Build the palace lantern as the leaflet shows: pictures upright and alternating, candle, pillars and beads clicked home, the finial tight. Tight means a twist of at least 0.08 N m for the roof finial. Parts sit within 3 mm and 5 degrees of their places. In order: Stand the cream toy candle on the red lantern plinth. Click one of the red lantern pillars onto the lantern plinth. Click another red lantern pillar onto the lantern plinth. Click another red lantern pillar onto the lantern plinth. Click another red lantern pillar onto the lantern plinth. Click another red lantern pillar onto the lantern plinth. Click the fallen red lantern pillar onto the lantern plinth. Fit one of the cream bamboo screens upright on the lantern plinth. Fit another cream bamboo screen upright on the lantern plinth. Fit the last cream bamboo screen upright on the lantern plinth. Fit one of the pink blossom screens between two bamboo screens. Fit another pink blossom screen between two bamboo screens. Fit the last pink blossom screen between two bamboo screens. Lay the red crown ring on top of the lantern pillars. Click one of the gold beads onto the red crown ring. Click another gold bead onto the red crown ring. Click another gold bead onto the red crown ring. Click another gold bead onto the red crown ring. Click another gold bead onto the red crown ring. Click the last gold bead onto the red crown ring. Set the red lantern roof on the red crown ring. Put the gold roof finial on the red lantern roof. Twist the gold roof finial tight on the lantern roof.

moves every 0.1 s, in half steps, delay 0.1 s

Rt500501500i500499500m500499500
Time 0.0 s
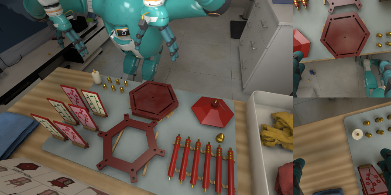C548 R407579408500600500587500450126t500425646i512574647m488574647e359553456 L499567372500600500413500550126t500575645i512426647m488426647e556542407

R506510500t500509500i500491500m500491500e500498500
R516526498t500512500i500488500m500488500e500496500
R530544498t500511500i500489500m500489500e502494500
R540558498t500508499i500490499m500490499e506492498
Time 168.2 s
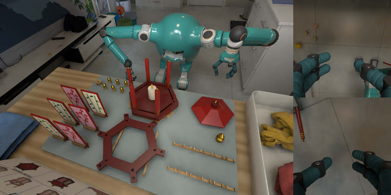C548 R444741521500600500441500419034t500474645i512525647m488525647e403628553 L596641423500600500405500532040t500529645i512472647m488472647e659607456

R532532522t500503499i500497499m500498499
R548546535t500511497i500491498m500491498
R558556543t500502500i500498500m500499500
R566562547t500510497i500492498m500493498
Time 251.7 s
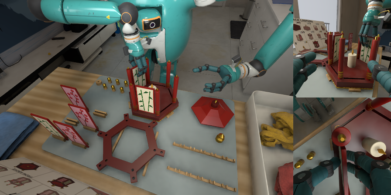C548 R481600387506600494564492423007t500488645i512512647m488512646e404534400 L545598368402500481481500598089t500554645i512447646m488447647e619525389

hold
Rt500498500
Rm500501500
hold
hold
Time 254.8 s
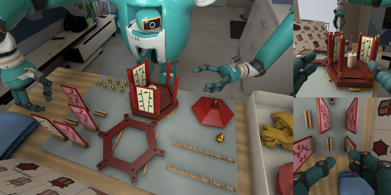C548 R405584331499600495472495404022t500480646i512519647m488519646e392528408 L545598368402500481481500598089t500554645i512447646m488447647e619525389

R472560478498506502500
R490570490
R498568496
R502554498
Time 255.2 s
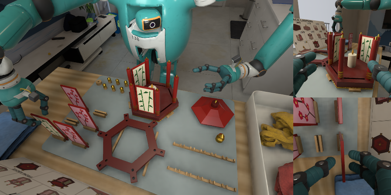C548 R399599326498600495468494406022t500480646i512519647m488519646e397537404 L545598368402500481481500598089t500554645i512447646m488447647e619525389

R502534498
R502520500e502502500
R500508500
hold
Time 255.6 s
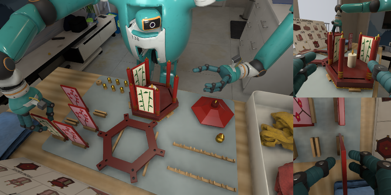C548 R399604326498600494468494406022t500480646i512519647m488519646e398539404 L545597368402500481481500598089t500554645i512447646m488447647e619525389

hold
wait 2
Rt500505500i500494500m500496500
hold
Rt500505500i500494500m500496500
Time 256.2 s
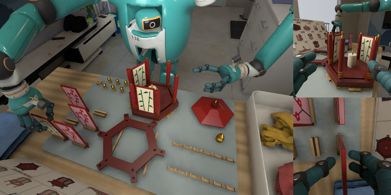C548 R399604326498600494468494406020t500481646i512518647m488518646e398539404 L545598368402500481481500598089t500554645i512447646m488447647e619525389

Rt500505500i500494500m500495500
Rt500505500i500494500
Rt500505500i500494500m500495500
Rt500505500i500494500m500495500
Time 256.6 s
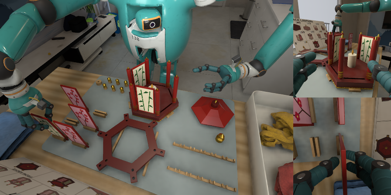C548 R399604326498600494468494406007t500488646i512510647m488513646e398539404 L545598368402500481481500598089t500554645i512447646m488447647e619525389

Rt500501500i500499499m500495500
R500502500i500499499m500495500
Rt500506497i500493497m500497498
Rt500517492i500486494m500490495
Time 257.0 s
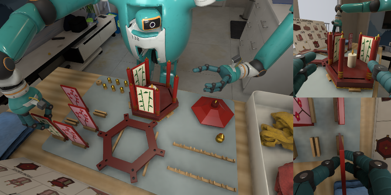C548 R399604326498600494468494406003t500489646i512509647m488508647e398539404 L545598368402500481481500598089t500554645i512447646m488447647e619525389

Rt500526485i500479490m500483491
Rt500527484i500478489m500481490
hold
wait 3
R500492500
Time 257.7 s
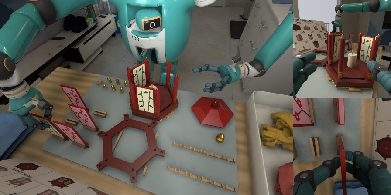C548 R399604326498600494468494406000t500492645i512507647m488508646e398539404 L545598368402500481481500598089t500554645i512447646m488447647e619525389

R500482500
R500466500
R500452500
R498432500
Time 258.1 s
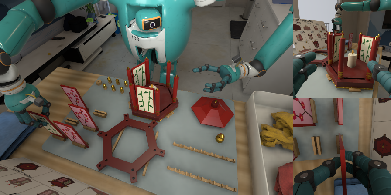C548 R399597326498600494468494406000t500492645i512507647m488508646e397536404 L545598368402500481481500598089t500554645i512447646m488447647e619525389

R498412500
R500400500
R500394500
R508402502502502500500
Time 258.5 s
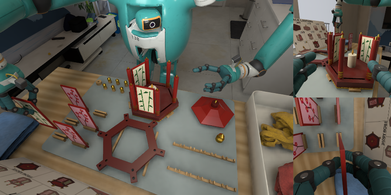C548 R399577326498600494468494406000t500492645i512507647m488508646e399526404 L545598368402500481481500598089t500554645i512447646m488447647e619525389

R522414508502506500500
R544436518500514500500e494458512
R570458531500522500500
R588474539500526500500
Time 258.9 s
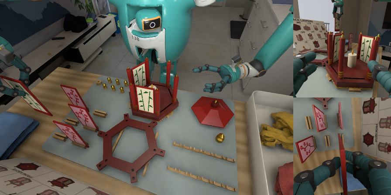C548 R406563329498600494461494408000t500492645i512507647m488508646e400519405 L545598368402500481481500598089t500554645i512447646m488447647e619525389

R596476539500526500500
R596478539500528500500
R598480539500528500500
R598478539500528498500e518476496
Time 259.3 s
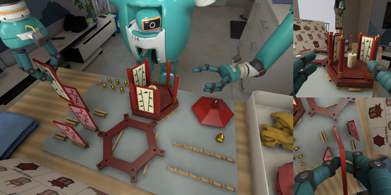C548 R429558338496600494441493419000t500492645i512507647m488508646e398514407 L545598368402500481481500598089t500554645i512447646m488447647e619525389

R596480539502528498500
R596480539502528500500
R596482539500528500500
R596486539500526498500
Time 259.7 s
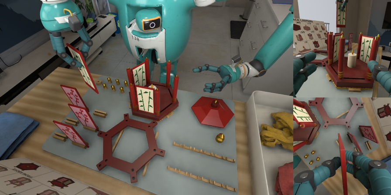C548 R450553347495600495426493433000t500492645i512507647m488508646e405509405 L545598368402500481481500598089t500554645i512447646m488447647e619525389

R596494541500524498500
R596500541500524500500e548482486
R596500541500524500500
R598500539500524500500
